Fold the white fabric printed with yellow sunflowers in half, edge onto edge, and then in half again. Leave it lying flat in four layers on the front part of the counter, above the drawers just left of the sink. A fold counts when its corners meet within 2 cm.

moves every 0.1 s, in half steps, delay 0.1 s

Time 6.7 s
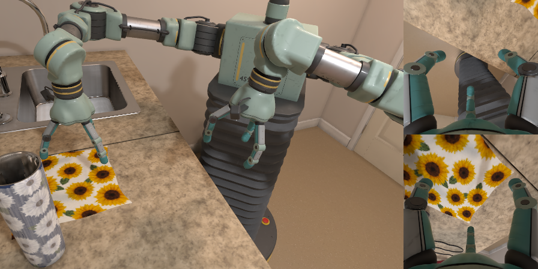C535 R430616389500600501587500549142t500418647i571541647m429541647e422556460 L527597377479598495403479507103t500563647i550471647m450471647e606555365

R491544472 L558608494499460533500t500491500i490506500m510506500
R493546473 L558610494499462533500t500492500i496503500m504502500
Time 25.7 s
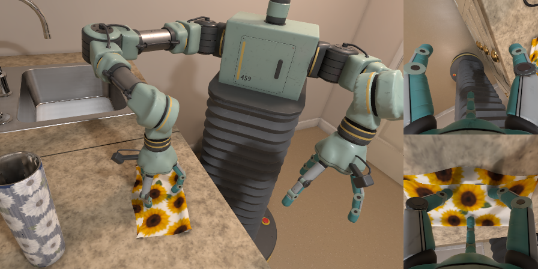C535 R482636377500600500535500594074t500454646i540521646m462522646e439563431 L569606354484598492411482458142t500582647i571459646m429459647e646563372

R513504533500554500500m497502501
R513506533500554500500i500504501m497502501
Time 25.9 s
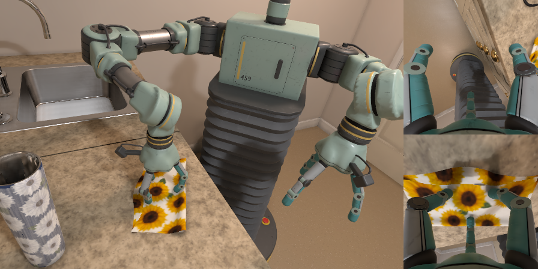C535 R483635379500600500552500586075t500454647i539522647m461522647e437564432 L569606354484598492411482458142t500582647i571459646m429459647e646563372

R513506533498554499500
R513506533500554500500
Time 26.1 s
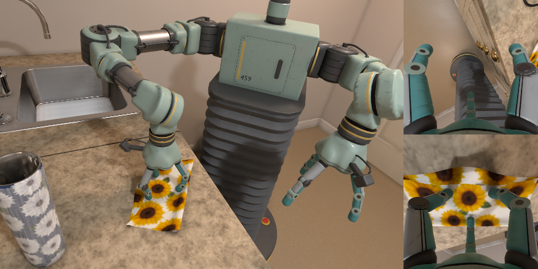C535 R484635382500600500563500577075t500454647i539523647m460523647e437565433 L569606354484598492411482458142t500582647i571459646m429459647e646563372

R513506533500554500500t500500499i501503500
R514504531500554500500
